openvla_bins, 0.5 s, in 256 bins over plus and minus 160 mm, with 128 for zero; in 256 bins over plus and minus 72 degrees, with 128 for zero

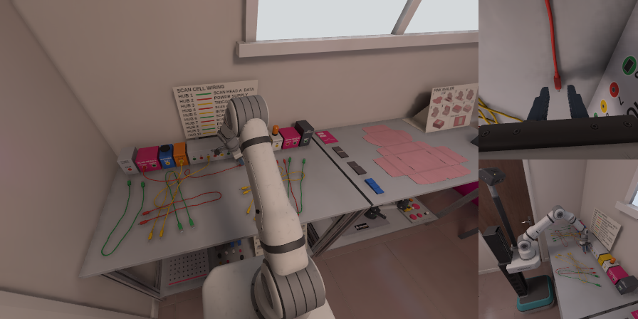R 10 9 976, 32 58 75, -38 -65 66, 28. Base. Camera 727, 0 -72 -70

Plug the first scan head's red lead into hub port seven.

128 138 139 128 128 127 65 128 128 128
